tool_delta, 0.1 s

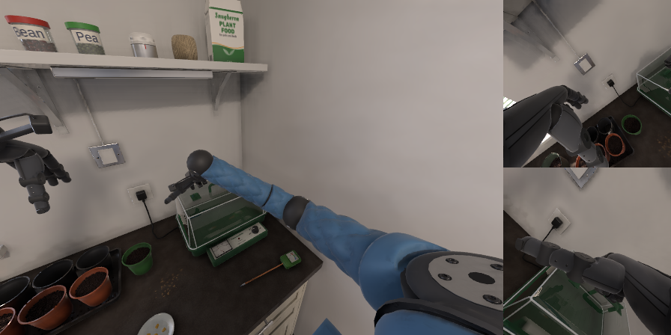R -197 383 518, 7 98 19, -58 -11 80, 41, tips 122 11 54, 28 94 125, 6 44 75, -13 41 67. L -428 214 292, 0 100 0, 57 0 -82, 96, tips 17 13 122, 29 -106 123, 6 -107 125, -18 -107 121. Camera 654, 0 47 88, 100 0 0

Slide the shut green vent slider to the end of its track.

R499499505500500500499t500500500i500500500m500500500r500500500 L500500500500500500500
